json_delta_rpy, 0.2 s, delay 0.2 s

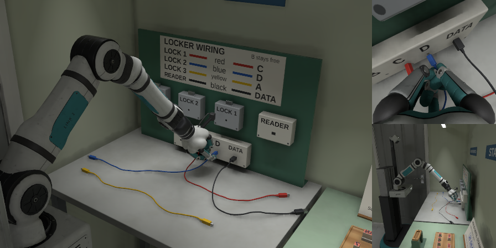R 795 -80 63, 61 -29 -73, -79 -19 -59, 15, tips 0 19 121, -21 6 82, 9 10 149, -9 10 148, 11 13 100. Base. Camera -394 -711 788, 77 48 -41, 53 -85 1

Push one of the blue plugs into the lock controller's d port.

{"arm": {"position": {"x": 3.6, "y": 1.0, "z": 1.4}, "grip": 0.07, "thumb": {"thumb_x": 0.0, "thumb_y": -0.4, "thumb_z": 1.4}}}
